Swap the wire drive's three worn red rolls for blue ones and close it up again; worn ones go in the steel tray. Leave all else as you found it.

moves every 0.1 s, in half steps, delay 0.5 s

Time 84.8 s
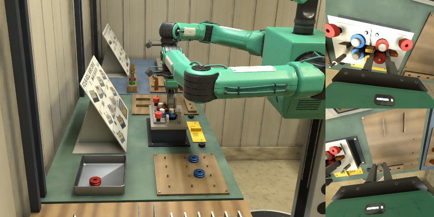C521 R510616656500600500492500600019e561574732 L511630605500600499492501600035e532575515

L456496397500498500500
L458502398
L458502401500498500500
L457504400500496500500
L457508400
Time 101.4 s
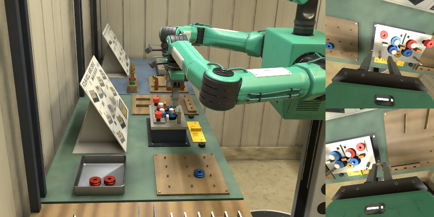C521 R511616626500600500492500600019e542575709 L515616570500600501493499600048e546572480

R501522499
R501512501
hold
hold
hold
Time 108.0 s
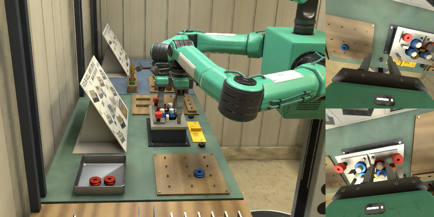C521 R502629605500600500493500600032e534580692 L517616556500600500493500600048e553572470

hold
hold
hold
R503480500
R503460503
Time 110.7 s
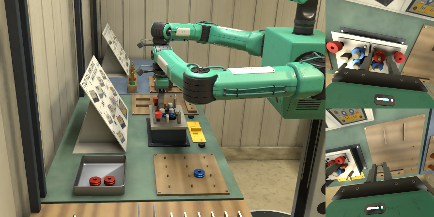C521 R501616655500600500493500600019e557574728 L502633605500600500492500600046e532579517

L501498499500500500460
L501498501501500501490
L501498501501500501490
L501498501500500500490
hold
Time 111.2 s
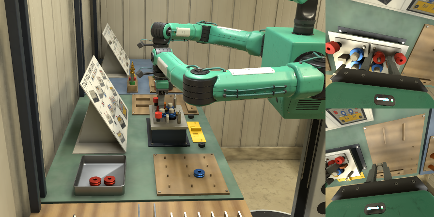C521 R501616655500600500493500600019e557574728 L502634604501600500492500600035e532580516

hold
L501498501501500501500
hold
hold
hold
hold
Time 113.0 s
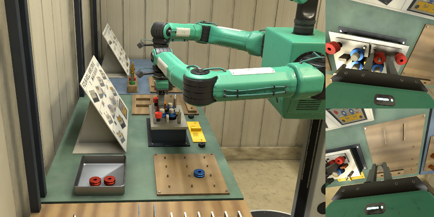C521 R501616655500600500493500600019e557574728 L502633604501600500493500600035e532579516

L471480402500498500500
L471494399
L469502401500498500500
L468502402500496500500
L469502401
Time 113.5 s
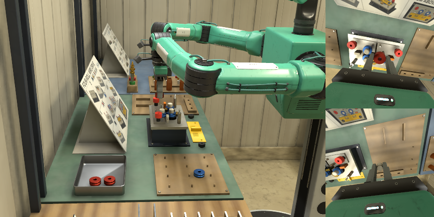C521 R501616655500600500493500600019e557574728 L498617595500600500492500600035e533571509

L469504401
L469506401500498500500
L469510401
L469512404499498501500
L468514405497496500500
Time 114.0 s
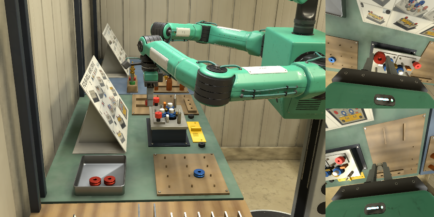C521 R501616655500600500493500600019e557574728 L489617568500600501490499599035e540571490

L460518408
L451524414500498500500
L443532423
L438538429499496501500
L437542436
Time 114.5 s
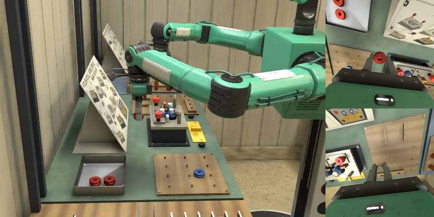C521 R501616655500600500493500600019e557574728 L480620541500600500488500599035e548574477

L440550441500498503500
L447564451
L459576462
L478576480
L494568495
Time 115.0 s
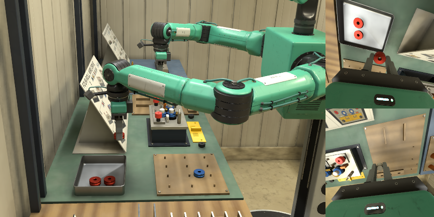C521 R501616655500600500493500600019e557574728 L464630520501600500485500599035e547578477

L503548503
L503530503
L501516501
L503510503
hold
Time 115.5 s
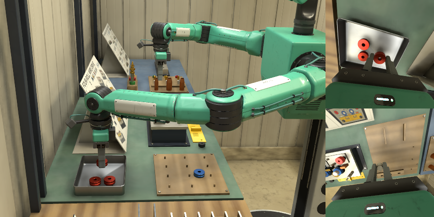C521 R501616655500600500493500600019e557574728 L455650511500600500485500599035e545586483

L501504501
hold
L503504500
hold
L501498499500500500500
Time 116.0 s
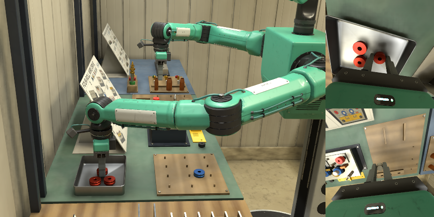C521 R501616655500600500493500600019e557574728 L455654511500600500485500599035e544589483

hold
hold
R503496500
L504498501500500500514
L504498501500500500511
hold
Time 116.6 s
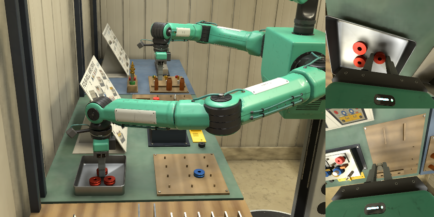C521 R501616655500600500493500600019e557574728 L455654511500600500485500599035e544588484

hold
hold
L503486500
L503470500
L510444501
L518422501
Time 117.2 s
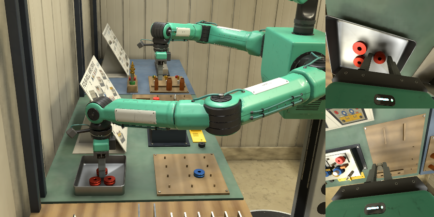C521 R501616655500600500493500600019e557574728 L455655511500600500485500599046e544588484

L550430500
L582456497500500500505
L602480496501502499500
L606492497501504499497
L608500499501504499500
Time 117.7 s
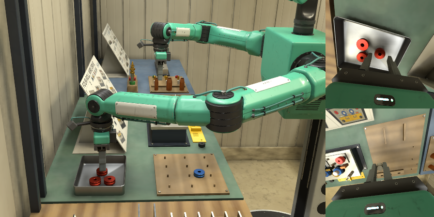C521 R501616655500600500493500600019e557574728 L457644511500600500485500599046e546584481

L609502500501504499500
L609504500501504499500
L609502500500504497500
L608502499500504497500
L608502499501504499500e561492461
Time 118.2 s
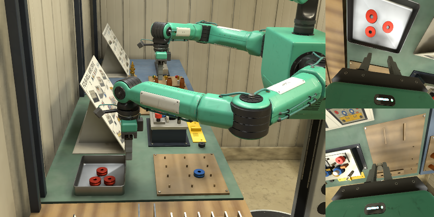C521 R501615655500600500493500600019e557574728 L482638510499600500487500599048e562582461

L608504499501504499500
L608506499
L598514501500502497500
L581524501
L551530501
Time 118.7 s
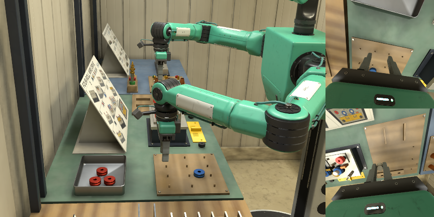C521 R501616655500600500493500600019e557574728 L511638510499600500491500600048e580581447

L523528499
L507522501
L501514501
L501506501
hold
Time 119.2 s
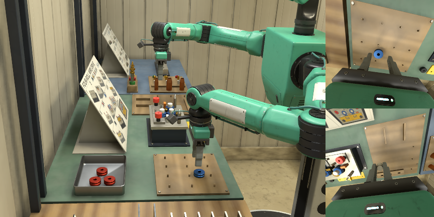C521 R501615655500600500493500600019e557574728 L533643510500600500493500600048e594582440

hold
L504510501
L506524500
L504526498
L503520500500500503500
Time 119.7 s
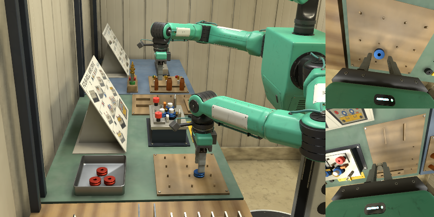C521 R501616654500600500493500600019e557574728 L534647510501600500493500600048e594583440

L501514501
L503508500500500500500
hold
L501500501
L501498501500500500460
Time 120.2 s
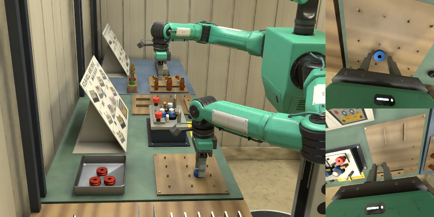C521 R501616654500600500493500600019e557574728 L534652510500600500493500600048e595584440

L501498501500500500460
L501498501500500500462
hold
hold
hold
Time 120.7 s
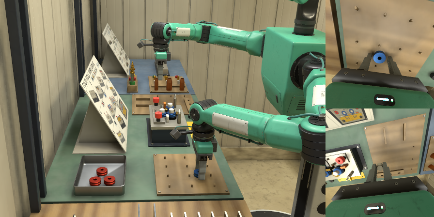C521 R501616655500600500493500600019e557574728 L534653510500600500493500600037e595585440

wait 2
L503478500
L501454501
L500426506
L498408514e486474503
L490408537e460474514
L483422563e430478528
L475444583
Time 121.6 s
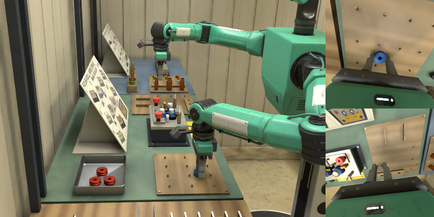C521 R501616654500600500493500600019e557574728 L534650510500600500493500600034e595584440

L470460595
L470470600
L471472602
L470470600500500503500
L468472602
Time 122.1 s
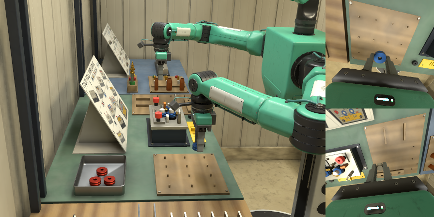C521 R501616654500600500493500600019e557575728 L531629520500600500493500600034e582578445

L468474602
L468476602
L468480602
L468486602e441486596
L470492603e448484597
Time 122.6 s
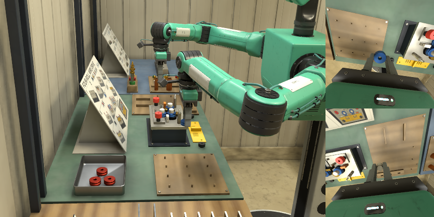C521 R501616655500600500493500600019e557575728 L522621547500600500493500600034e557575465

L470494603e454494599
L468496602e460502602
L468500599e468498599
L475520583
L480536563
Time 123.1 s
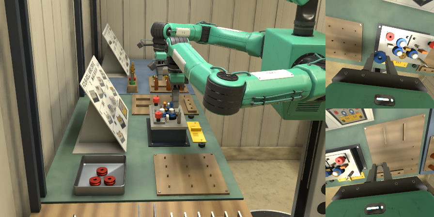C521 R501615655500600500493500600019e557574728 L513616576500600500493500600034e540571491

L489540533
L497536509
L500524497
L501512496
hold
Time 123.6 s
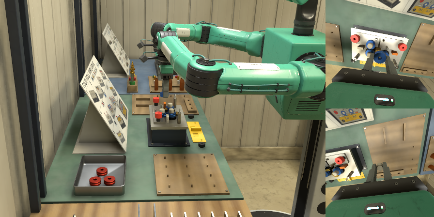C521 R501616655500600500493500600019e557575728 L505619602500600499493501600034e532572515

hold
hold
hold
hold
hold
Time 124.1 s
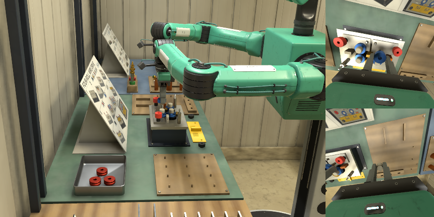C521 R501616655500600500493500600019e557575728 L503626605500600500493500600034e532576516

L503498494
hold
L501498496
hold
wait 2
L501500499
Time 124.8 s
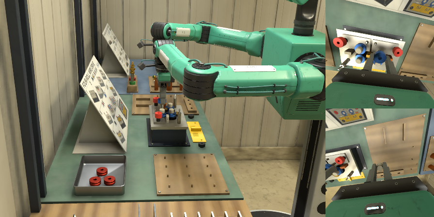C521 R501616655500600500493500600019e557575728 L503626604500600500493500600034e532576516

L499502499
L499504499
L501506499
L501508499
L501508499
L501508499
L504508498
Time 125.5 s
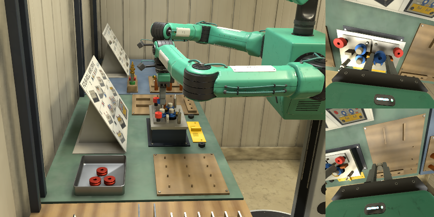C521 R501616655500600500493500600019e557575728 L503627604500600500493500600034e532576516

L504508498
L501508499
L501508499
L503508497
L503508497
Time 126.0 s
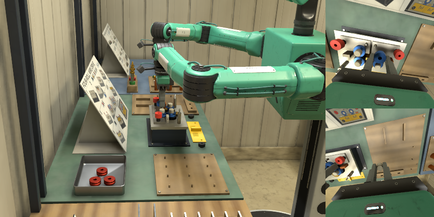C521 R501616655500600500493500600019e557575728 L503630604500600500493500600034e532578516

L501508499
L501508499
L504508498
hold
hold
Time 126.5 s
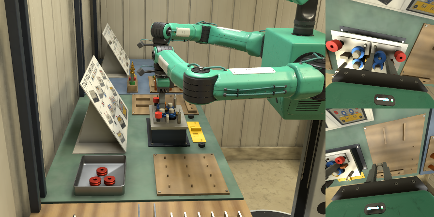C521 R501616655500600500493500600019e557575728 L503633604500600500493500600034e532579516

hold
L501498499
hold
hold
hold
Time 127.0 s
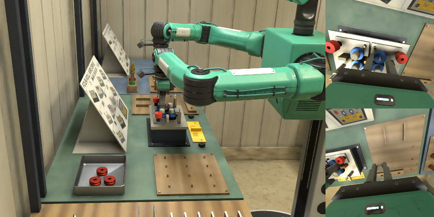C521 R501616655500600500493500600019e557575728 L503634604500600500493500600034e532580516

L503498497500500500515
L503498497500500500514
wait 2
L501494499
L501480499
L503458497
L505432491
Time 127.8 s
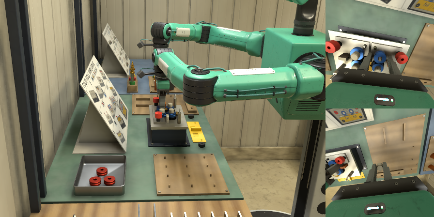C521 R501616655500600500493500600019e557575728 L503634604500600500493500600048e532580516

R503498491 L505420477
R503498473 L508434445
R504498449 L511456415
R503498421 L512480396
R503500399 L512496393
R504502392 L513502395
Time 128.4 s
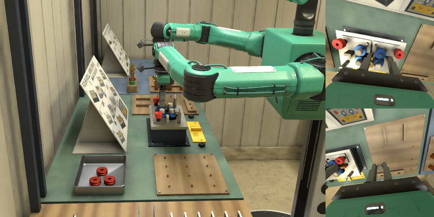C521 R501616655500600500493500600019e556575728 L503623603500600500493500600048e532573514

R506502391 L513500398
R506504391 L513500400
R506510394e457496417 L511502409
R505520406e465504424 L510502430
R504526425 L508500456
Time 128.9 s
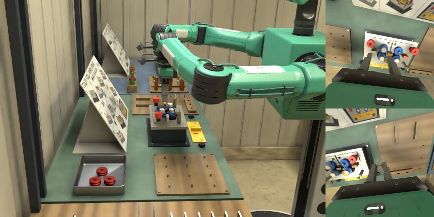C521 R501616636500600500493500600019e545575714 L505616579499600500493500600048e540572490

R504532457 L504498481
R502530486
R501518499
R503510503
hold
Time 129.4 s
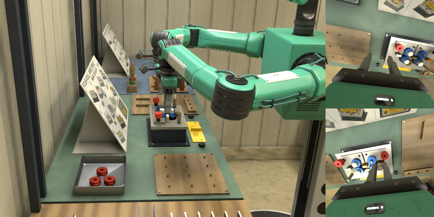C521 R502619608500600501493499600019e534575693 L508616556500600501493499600048e551573473

hold
hold
hold
hold
hold
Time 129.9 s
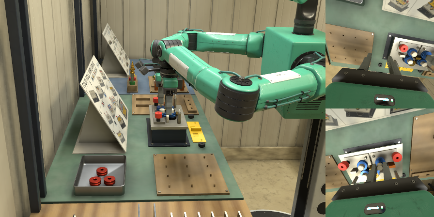C521 R502626604500600500493500600019e534578691 L508616554500600500493500600048e551573472

R503498503 L502498504
hold
hold
R501500501
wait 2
R501500501
